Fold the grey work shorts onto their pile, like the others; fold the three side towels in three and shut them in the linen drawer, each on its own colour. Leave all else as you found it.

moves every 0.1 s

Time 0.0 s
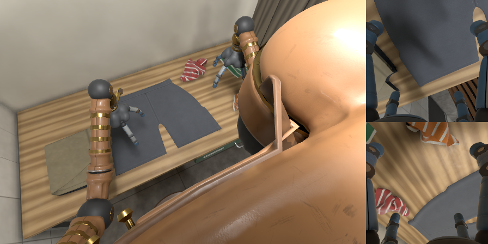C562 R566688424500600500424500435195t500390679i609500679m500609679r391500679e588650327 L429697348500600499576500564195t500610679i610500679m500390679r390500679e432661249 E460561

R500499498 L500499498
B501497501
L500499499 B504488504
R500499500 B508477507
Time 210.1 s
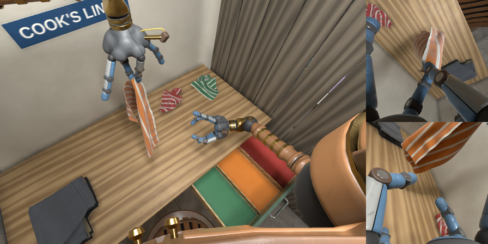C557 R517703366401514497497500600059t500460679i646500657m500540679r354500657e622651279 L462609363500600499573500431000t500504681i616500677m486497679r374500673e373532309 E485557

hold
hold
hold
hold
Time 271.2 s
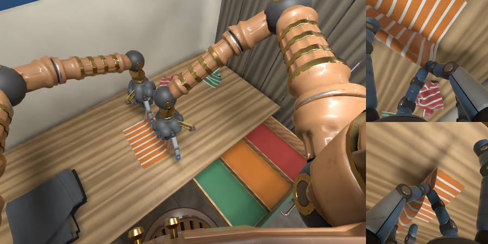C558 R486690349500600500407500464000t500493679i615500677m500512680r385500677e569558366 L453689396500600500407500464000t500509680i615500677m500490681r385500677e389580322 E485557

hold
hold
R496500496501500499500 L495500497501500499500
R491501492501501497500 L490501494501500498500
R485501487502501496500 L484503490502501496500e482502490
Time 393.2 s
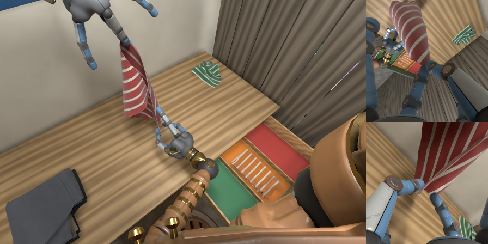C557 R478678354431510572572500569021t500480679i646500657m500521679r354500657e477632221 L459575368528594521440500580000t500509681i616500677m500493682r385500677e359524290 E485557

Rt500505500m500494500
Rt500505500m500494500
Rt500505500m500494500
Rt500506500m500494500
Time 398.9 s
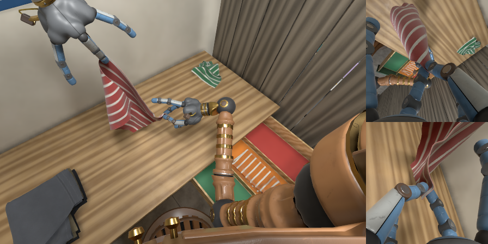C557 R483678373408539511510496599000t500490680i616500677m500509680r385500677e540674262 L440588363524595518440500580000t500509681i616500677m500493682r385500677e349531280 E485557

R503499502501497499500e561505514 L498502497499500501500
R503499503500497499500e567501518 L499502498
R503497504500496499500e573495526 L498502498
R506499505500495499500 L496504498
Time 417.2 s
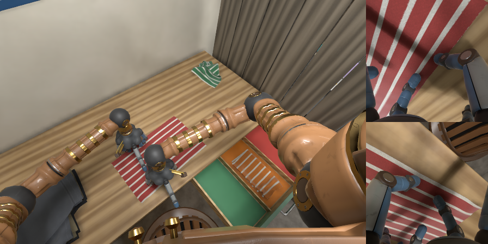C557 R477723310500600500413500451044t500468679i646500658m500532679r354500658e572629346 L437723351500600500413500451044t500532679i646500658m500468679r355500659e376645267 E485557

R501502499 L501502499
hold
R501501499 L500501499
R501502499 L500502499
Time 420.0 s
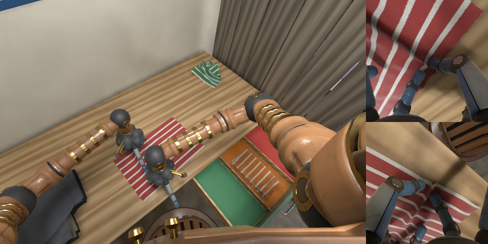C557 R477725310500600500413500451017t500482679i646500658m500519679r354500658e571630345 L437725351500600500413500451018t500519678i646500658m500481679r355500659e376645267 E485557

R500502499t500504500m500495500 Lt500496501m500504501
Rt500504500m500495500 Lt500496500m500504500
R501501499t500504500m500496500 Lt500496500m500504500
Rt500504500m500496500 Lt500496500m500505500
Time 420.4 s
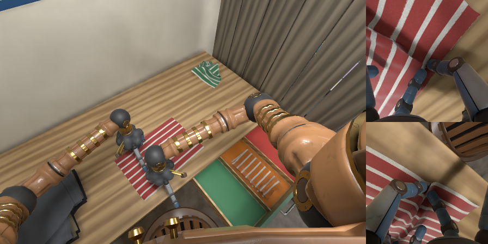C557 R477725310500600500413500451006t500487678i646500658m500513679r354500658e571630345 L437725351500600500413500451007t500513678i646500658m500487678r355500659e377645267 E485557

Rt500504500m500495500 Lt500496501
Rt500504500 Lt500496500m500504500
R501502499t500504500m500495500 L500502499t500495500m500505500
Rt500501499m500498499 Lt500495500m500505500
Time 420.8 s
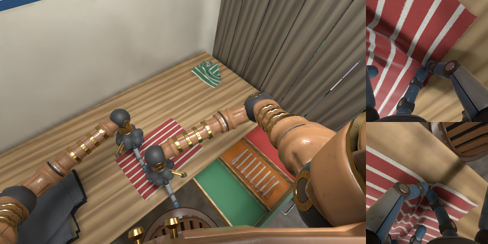C557 R477724310500600500413500451001t500490680i646500658m500510680r354500658e571630346 L437724351500600500413500451000t500509680i646500658m500490680r355500659e376645267 E485557

Rt500505497i499500501m500493496r502500502 Lt500497499m500504498r499500499
Rt500509495i495500504m500488493r507500506 Lt500493496i498500502m500510495r501500501
Ri490500508m500487493 Lt500490494i493500506m500514492r506500505
Rr508500506 Li490500508r509500508
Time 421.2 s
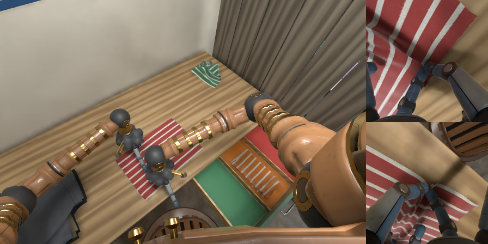C557 R477724310500600500413500451000t500490679i639500663m500510679r360500663e572630345 L437725351500600500413500451000t500506678i642500662m500493678r359500662e376645267 E485557

Ri492500506r508500506 Li491500507r509500507
R501502499t500509495i492500506m500486492r508500506 L501501499t500492496i492500506m500512493r508500506
R501499499i492500505r508500505 L500498499i492500505r506500504
R501496499i492500505r508500505 L500495499i492500505
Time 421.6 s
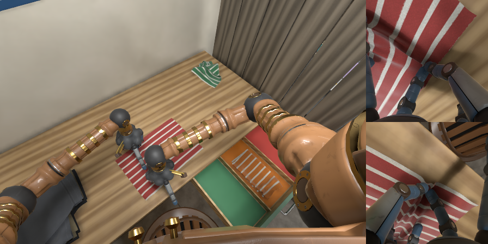C557 R477724310500600500413500451000t500490679i629500670m500509679r371500670e572629345 L437724351500600500413500451000t500507679i630500670m500492679r372500672e376645267 E485557

R501492500i492500505r508500505 L500491499i492500505r500501500
R501488500i492500504r508500505 L501487499i492500505r498500498
R501486499 L501486498t500491495i493500504r497500498
R501486499i496500502 L501487498i496500502
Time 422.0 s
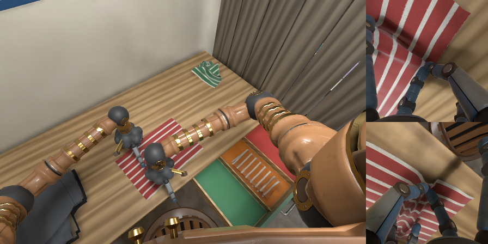C557 R477719310500600500413500451000t500490679i620500675m500509679r379500675e572628346 L437719351500600500413500451000t500507679i621500675m500492679r375500674e375644267 E485557

R501486500i495500502 L501487499
R500487500 L501488499i498500501
R500491500 L500490499
R501494500 L500493500
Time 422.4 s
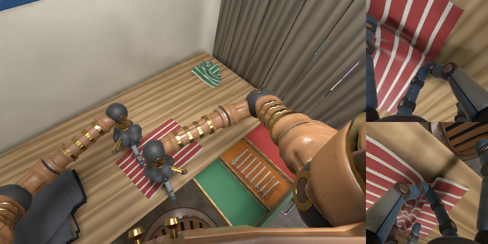C557 R477714310500600500413500451000t500490679i616500677m500509679r379500676e573626347 L437714351500600500413500451000t500507679i620500676m500492679r374500673e374643267 E485557

hold
L501499499
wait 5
R500499498
hold
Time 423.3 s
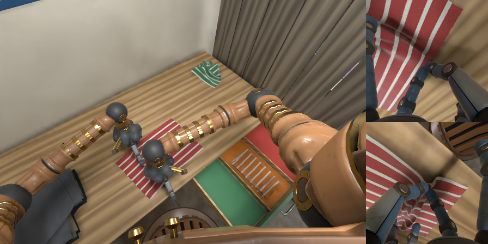C557 R477714310500600500413500451000t500490679i616500677m500509679r379500676e572626348 L437714351500600500413500451000t500507679i619500676m500492679r374500673e374643267 E485557

R501500499
hold
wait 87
R500502499 Lt500492495r496500497
R500506499 L501500499t500501498i507500496m500503496r495500496
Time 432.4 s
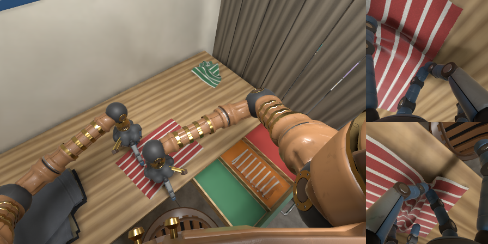C557 R477715310500600500413500451000t500490679i616500677m500509679r379500676e572626347 L437714351500600500413500451000t500507679i619500676m500492679r373500673e374643267 E485557

R500510499 L501502499500499500500t500516501i518500488m500482501r486500490
R500512499 L501503499t500531502i519500487m500472501r487500490
R500513497 L500502500500498500500t500523501i516500489m500471501r482500485
R500513497 L500502500t500516499i511500492
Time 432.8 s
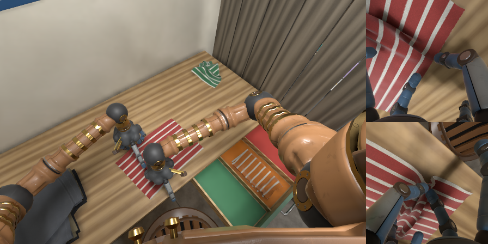C557 R477720309500600500413500451000t500490679i616500677m500509679r379500676e572628346 L437715351500600500414500449048t500534680i641500662m500466679r362500665e375643267 E485557

R501511498 L501502499i507500494r488500490
R501507499 L501501499501499500500
R500503499 Lr495500496
L500499499500500500500
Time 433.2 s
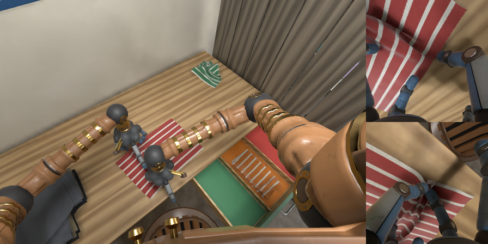C557 R477723309500600500413500451000t500490679i616500677m500509679r379500676e571630345 L437716351500600501414500448058t500539679i645500658m500461679r354500658e375644267 E485557

R501500499
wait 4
R501500499
R501501499
hold
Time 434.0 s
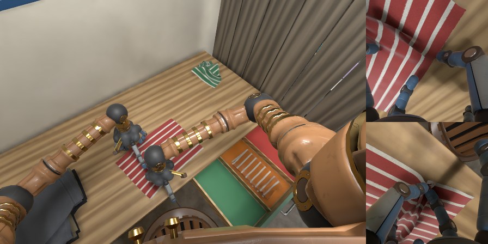C557 R477724309500600500413500451000t500490679i616500677m500509679r379500676e572630345 L437716351500600500414500448058t500539679i646500658m500461679r354500658e375644267 E485557

R500501499
hold
hold
R501500500
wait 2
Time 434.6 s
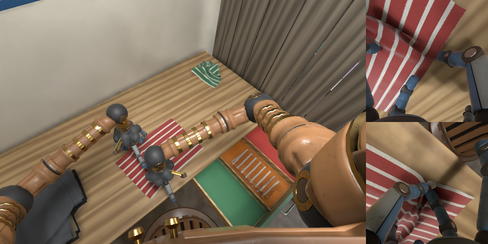C557 R477724309500600500413500451000t500490679i616500677m500509679r379500676e572630345 L437716351500600500414500448058t500539679i646500658m500461679r354500658e375644267 E485557

R501500499
hold
R501501499
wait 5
Rt500506496i503500499m500490494r498500498
Rt500492499i514500493m500505498r488500493
Rt500477501i517500491m500523500r480500487
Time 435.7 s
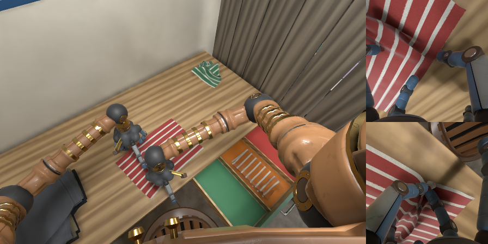C557 R477724309500600500413500451004t500486678i624500673m500511677r372500671e572630345 L437716351500600500414500448058t500539679i646500658m500461679r354500658e375644267 E485557

Rt500474502i520500487m500529501r480500486
Rt500480501i516500489r486500489
Rt500487500i513500490
Rt500492499
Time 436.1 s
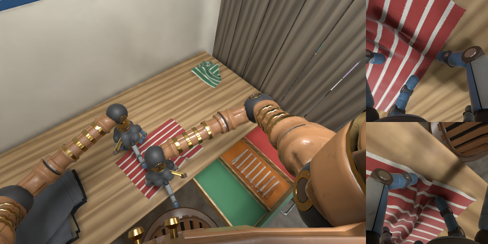C557 R477724309500600500413500451057t500461679i644500659m500538679r355500659e572630345 L437716351500600500414500448058t500539679i646500658m500461679r354500658e375644267 E485557

Rt500495499
R500500499t500500499
Rt500500501m500498499
R501501499t500504500i499500501m500493498r501500500
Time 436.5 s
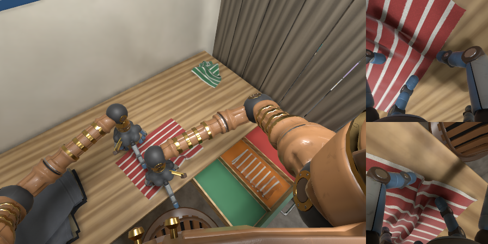C557 R477725309500600500413500451059t500459679i646500658m500537679r355500659e571630345 L437716351500600500414500448058t500539679i646500658m500461679r354500658e375644267 E485557

Rt500506498i495500504m500489496r504500503
R500501499t500507497i491500508m500489496r508500506
R500501499t500504499m500495499r507500505
Rt500497502i505500495m500510503r489500490
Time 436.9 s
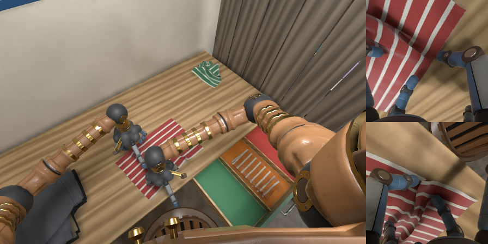C557 R477725309500600500413500451042t500465676i638500665m500527676r369500670e571630345 L437716351500600500414500448058t500539679i646500658m500461679r354500658e375644267 E485557

Rt500495503r484500487
Rt500495503
Rt500495502m500505501r492500493
Rm500504501r498500498
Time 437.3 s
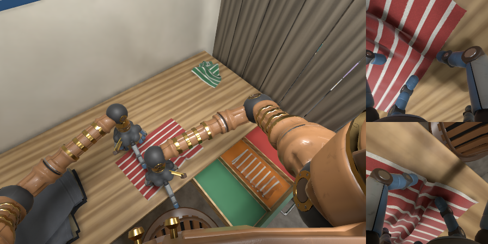C557 R477725309500600501413501451056t500462678i646500657m500538678r354500657e571630345 L437716351500600500414500448058t500539679i646500658m500461679r354500658e375644267 E485557

Rt500495502
Rm500503501
hold
L501500499t500495500m500505500
Rm500502501 L502502497
L502505496t500495500
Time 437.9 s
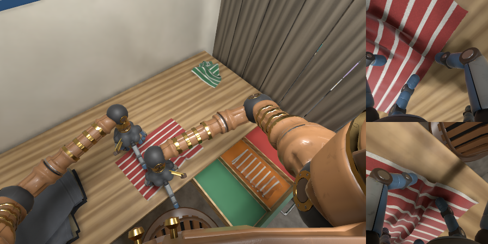C557 R477725309500600501413501451058t500461679i646500657m500539679r354500657e571630345 L437717350500600500414500448050t500534679i646500658m500465679r354500658e375644267 E485557

L502508497t500498499i500500501m500503499r501500501
L502510498t500495498i496500503m500508497r503500503
Rm500502501 L502510499t500499500i500501500m500501500r501500500
L501509499t500497499i499500501m500503499r501500500
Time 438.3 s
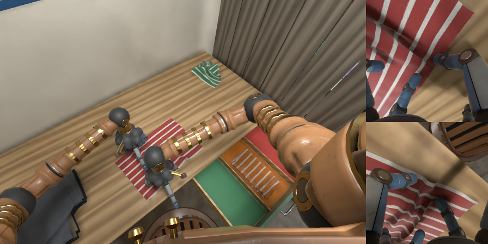C557 R477725309500600501413501451058t500461679i646500657m500539679r354500657e571630345 L437721350500600500414500448042t500531678i644500659m500469677r356500660e376645266 E485557

L500508499t500502501i503500498m500497502r498500498
L500505499
hold
L501500499
hold
Rm500501501
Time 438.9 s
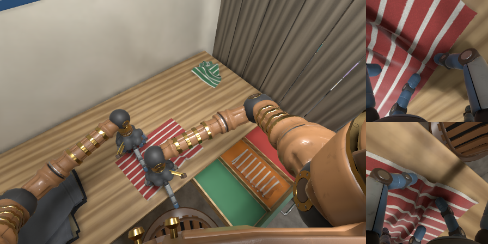C557 R477724309500600500413500451058t500461679i646500657m500539679r354500657e571630345 L437724350500600500414500448045t500532679i646500657m500467679r354500657e377646265 E485557

hold
L501500499
L501501499
L500502499
Rt500497501 L500502499
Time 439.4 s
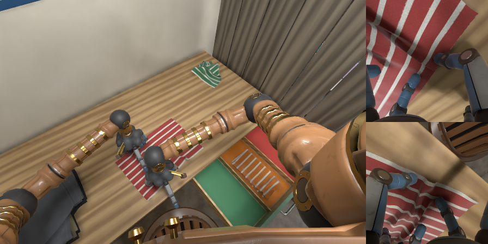C557 R477724309500600500413500451058t500461679i646500657m500539679r354500657e571630345 L437724350500600500414500448045t500532679i646500657m500467679r354500657e377646265 E485557

L501501499
L501501499
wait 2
Rt500505500m500495500 Lt500496500m500505500
R501501500
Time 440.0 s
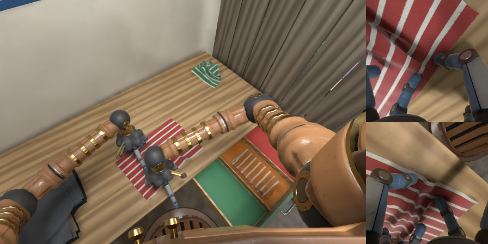C557 R477724309500600500413500451054t500463679i646500657m500537679r354500657e571630345 L437725350500600501414500448041t500530679i646500657m500470679r354500657e377647265 E485557

Rt500506500m500494500 Lt500495500
Rt500506500m500495500 L500501500t500496500m500504500
R501502499t500505500m500495500 Lt500496500m500504500
Rt500505500m500495500 L500502499t500496500m500504500
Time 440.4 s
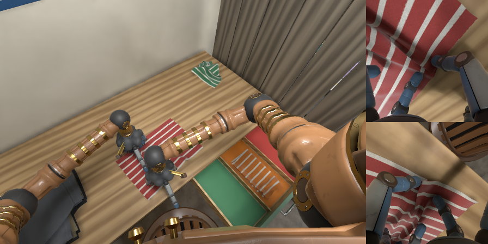C557 R477725310500600500413500451040t500471679i646500657m500530679r354500657e571630345 L437725350500600500414500448030t500525679i646500657m500475678r354500657e377647265 E485557

Rt500505500m500495500 Lt500496500m500504500
Rt500505500m500495500 L501501499t500496501m500503501
Rt500505500m500495500 Lt500496501m500503501
Rt500504500m500495500 Lt500495500m500504500
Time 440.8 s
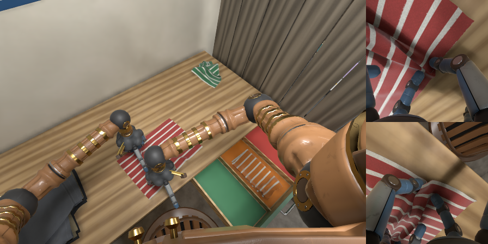C557 R477725310500600500413500451027t500477678i646500657m500524679r354500657e571630345 L437725350500600500414500448021t500520679i646500657m500479679r354500657e377647265 E485557

Rt500504500m500495500 Lt500494500m500504500
Rt500504500m500496500 Lt500494499m500504500
Rt500504500m500496500 Lt500495500m500504501
Rt500504501m500496501 Lt500494499m500505500
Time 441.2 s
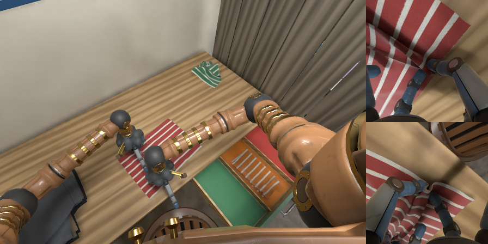C557 R477725310500600500413500451016t500483678i646500657m500519678r354500657e571630345 L437725350500600500414500448009t500513679i646500657m500485679r354500657e377646265 E485557

Rt500503501m500496501 Lt500495500m500504500
Rt500504500m500496500 Lt500495500m500505500
Rt500505500m500495500 Lt500494500m499500500
Rt500505500m500495500 L500502499t500493499
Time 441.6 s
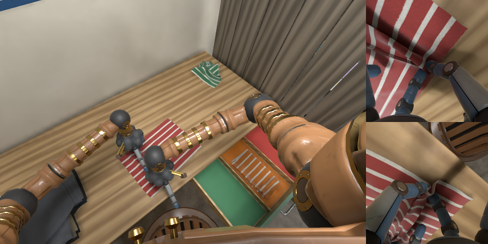C557 R477725310500600500413500451004t500489678i646500657m500513679r354500657e571630345 L437724350500600500414500448004t500509680i646500657m500486680r354500657e377646265 E485557

Rt500504500m500495500 Lt500495497i499500501m500506497r501500501
Rt500504500m500495500 Lt500493495i496500503m500512494r506500505
Rt500502499m500497499 L501501499t500492494i491500507m500515493r508500506
R501502500t500506497i498500502m500492496r503500503 L500501499r508500506
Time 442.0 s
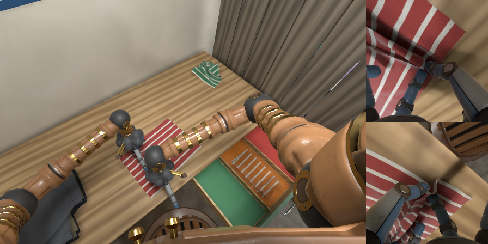C557 R477724310500600500413500451001t500490680i646500657m500511680r354500657e571630345 L437724350500600500414500448001t500508679i640500663m499487679r361500663e377646265 E485557

Rt500509495i495500505m500487493r507500506 Li492500506r508500506
Ri492500506m500487493r507500506 Li492500506r508500506
Rt500509495i492500506r508500506 Li492500505r508500505
Ri492500506r508500506 Li492500505r508500505
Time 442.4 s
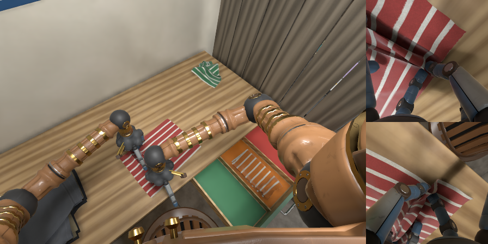C557 R477724310500600500413500451001t500490679i637500664m500511680r363500665e571630345 L437724350500600501414500448001t500508679i630500669m499488679r370500669e377647265 E485557

Ri492500505r508500506 Li492500505r508500505
R501500499t500510495i492500505m500486492r508500505 L500500499t500491495i492500505m501513493r508500505
R502497499i492500505r508500505 L500497499i491500505m501514493r509500504
R502493499i492500505r508500505 L500493499r507500504
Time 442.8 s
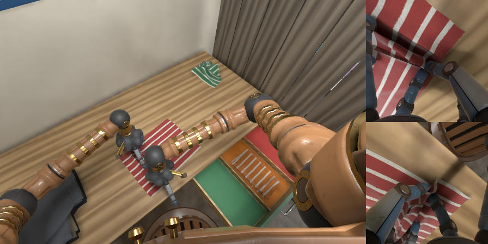C557 R477723309500600500413500451001t500491680i627500671m500511680r373500671e572630345 L437723350500600500414500448000t500508679i620500675m499488679r381500675e377646265 E485557

R501488499t500510494i492500504r508500505 L501487499i495500502r506500503
R501485499i492500504 L501484499i497500501
R501485499i493500504r503500501 L500484500i497500501
R501487500r501500500 L500486500
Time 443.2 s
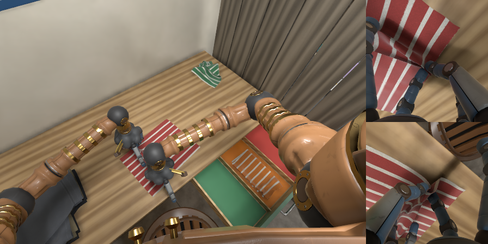C557 R477717309500600500413500451001t500491679i618500676m500511680r380500675e572628346 L437717350500600501414500448000t500508679i616500677m499488679r384500677e376645265 E485557

R500490500i496500502r501500500 L501489499
R501494500r503500501 L501493499
R501497499r504500501
Rr504500501 L500499499
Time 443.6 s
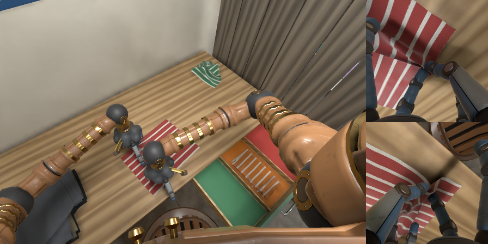C557 R477715309500600500413500451001t500491679i615500677m500511680r384500676e573627347 L437715350500600500414500448000t500508679i616500677m499488679r385500677e375644266 E485557

Rr502500501
hold
hold
R501494500500501500500 L501493501
R502487502 L502485503
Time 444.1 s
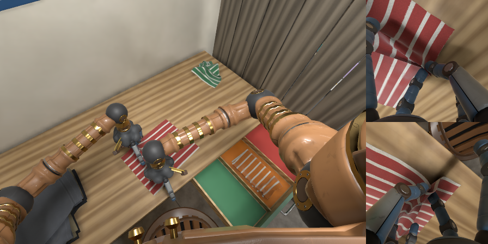C557 R477713310500600500412500452001t500491679i615500677m500511680r385500677e573627347 L437713350500600500414500448000t500508679i616500677m499488679r385500677e375644266 E485557

R502480504 L502479505500501500500
R502476505500501500500 L501476507
R502473506 L501473507500501500500
R501472505500501500500 L502472508500501500500
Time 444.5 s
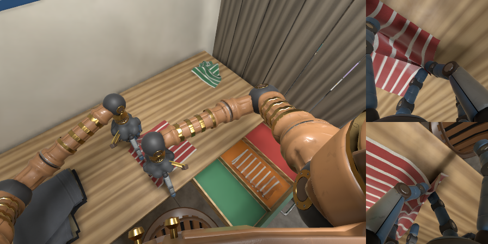C557 R478702312500600500412500453001t500491679i615500677m500511680r385500677e574623349 L438702353500600501414500450000t500508679i616500677m499488679r385500677e374641271 E485557

R501473506 L501473508500501500500e497487516
R500475506500501499500 L502475508500501500500e497487516
R499475506 L501475508500501500500
R499474507500501500500 L501475509
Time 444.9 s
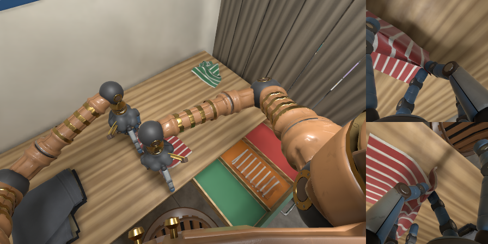C557 R478690315500600500411500454001t500491679i615500677m500511680r385500677e574618352 L438690357500600500413500451000t500508679i616500677m499488679r385500677e373636277 E485557

R500473506 L500475509500501500500e494479518
R500473505500501500500 L501475509500502500500e488470521
R500473505500502500500 L500475509500502500500e487466522
R499473505500502500500e497486507 L499474509e489467520
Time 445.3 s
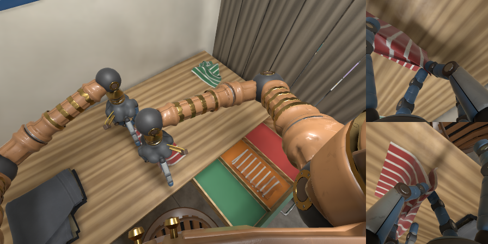C557 R477678318500600500410500456001t500491679i615500677m500511680r385500677e575613354 L438679362500600500412500453000t500508679i615500677m499488679r385500677e369624285 E485557

R497474505 L499474510500501499500e494474517
R496475505500501500500 L499475509500502499500e498480514
R496474506500502499500 L499475508500502500500e497476515
R496474506500502499500 L500474509e495470516
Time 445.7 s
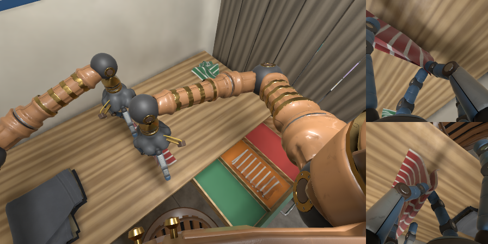C557 R475667321500600500409501458001t500491679i615500677m500511680r385500677e572607358 L438668366500600501411500455000t500508679i615500677m499488679r385500677e366613291 E485557

R496475506500502500500 L500474509500501500500e497474515
R496475507e496476510 L500473509500502500500e500481512
R495475507500501500500e495465513 L500473509500502500500e501483511
R495476507500501500500e496472509 L499475508e499476511
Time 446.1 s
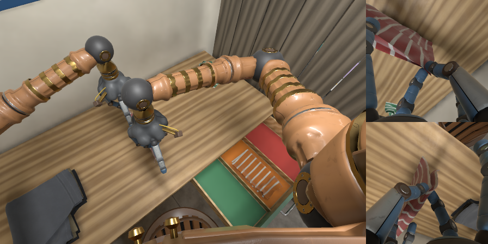C557 R473656325500600500408501460001t500491679i615500677m500511680r385500677e569597362 L437656371500600500410500457000t500508679i615500677m499488679r385500677e365603297 E485557

R496481506500501500500e498485505 L498481506500501500500e497475509
R498486504500501500500 L498486504e497480507
R499492501 L499492502e499490504
hold
